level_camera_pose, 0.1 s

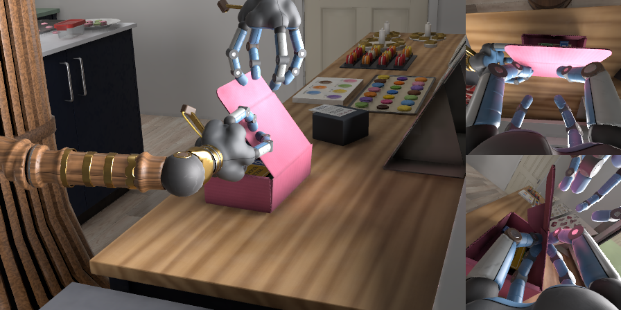R 21 453 1377, 47 4 88, 88 7 -48, 10, tips 0 -14 175, 18 1 171, 0 16 174, -13 -3 172. L 54 336 1423, -10 99 -3, -36 -1 93, 80, tips 0 50 179, 49 0 179, 0 -49 179, -50 0 179. Base. Camera 1411, -2 34 94, 100 5 0
R505613594547504588588507452010t500500500i500500500m500500500r500500500 L513584606490599497464499593080t500500500i500500500m500500500r500500500 B500500500

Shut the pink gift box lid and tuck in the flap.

R505613594548504588588507452000t500506496i485489489m492485491r518517486 L509584603497600499467500594080r501500500
